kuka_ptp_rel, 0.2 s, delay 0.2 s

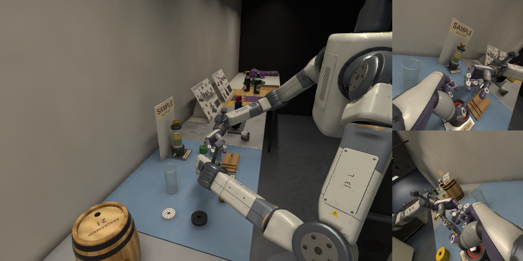R joints 37 36 -62 80 134 -51 -18, 460 -20 153, -60 74 -30, 77 63 0, 14, tips 15 26 125, 15 67 126, 7 43 74, -10 41 66, -21 40 59. L joints 12 32 -34 98 86 -40 12, 470 30 133, -27 -83 -48, -95 30 0, 25, tips 15 -19 125, 16 -75 126, 6 -44 74, -10 -40 66, -21 -39 60. Torso joints 872. Base. Camera 283 722 608, 32 -85 -42, -94 -34 -4

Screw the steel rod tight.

L: PTP_REL {A1 0.07, A2 -0.11, A3 -0.05, A4 -0.14, A5 -0.04, A6 0.01, A7 -0.04}
L: GRIP(25.3)
